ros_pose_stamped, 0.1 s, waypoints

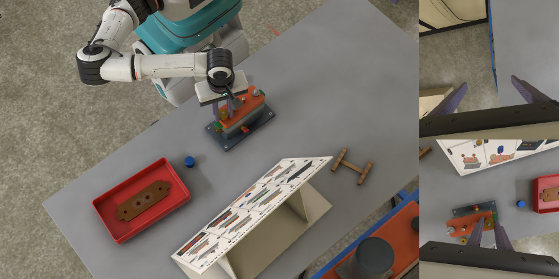R 433 -233 1039, -1 0 -100, -40 -92 0, 29. L 494 453 1059, 0 0 -100, 0 -100 0, 128. Base. Camera 1082 -727 2562, -36 24 -90, 65 76 -6
right_pose: {position: {x: 0.4332, y: -0.2331, z: 1.0386}, orientation: {x: 0.979, y: -0.202, z: -0.002, w: 0.001}}
right_gripper: {position: 0.0285}
left_pose: {position: {x: 0.4935, y: 0.4526, z: 1.0590}, orientation: {x: -1.000, y: -0.001, z: 0.000, w: 0.000}}
left_gripper: {position: 0.1280}
base: {forward: 0.0000, left: 0.0000, turn_left: 0.000}

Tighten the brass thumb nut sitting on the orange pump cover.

right_pose: {position: {x: 0.4343, y: -0.2323, z: 1.0426}, orientation: {x: 0.979, y: -0.204, z: 0.000, w: 0.001}}
right_gripper: {position: 0.0405}
left_pose: {position: {x: 0.4934, y: 0.4530, z: 1.0587}, orientation: {x: -1.000, y: -0.001, z: 0.000, w: 0.000}}
base: {forward: 0.0000, left: 0.0000, turn_left: 0.001}
